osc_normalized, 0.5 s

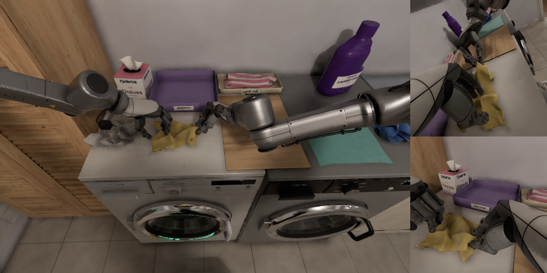R 595 20 69, -9 58 -81, 99 15 0, 0, tips 17 42 135, 26 53 135, 6 53 136, -11 51 132. L 567 158 75, 4 -6 -100, -43 90 -7, 38, tips 14 -24 134, 25 -78 135, 6 -78 135, -11 -78 132. Base. Head 0 49. Camera 134 1 557, 66 0 -76, 0 -100 0

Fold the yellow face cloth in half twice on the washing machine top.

[0.000, 0.000, 0.000, 0.000, 0.000, 0.000, 1.00, 0.000, 0.000, 0.000, 0.000, 0.000, 0.000, 0.000, 0.000, 0.000, 0.000, 0.000, 0.000, -0.053, 0.022, 0.012, 0.020, 0.007, 0.029, 0.20, 0.000, 0.000, 0.000, 0.000, 0.000, 0.000, 0.000, 0.000, 0.000, 0.000, 0.000, 0.000, 0.000, 0.000, 0.000, 0.000, 0.000]
